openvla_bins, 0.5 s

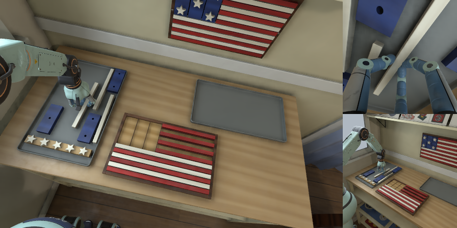R -384 -48 871, -11 45 88, -97 -25 1, 10, tips 0 -18 146, 6 9 143, -7 9 142. Base. Camera 1647, 10 -46 -88

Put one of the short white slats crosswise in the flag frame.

132 121 112 128 128 128 0 128 127 128 130 129 129 125 129 129 128 128 128
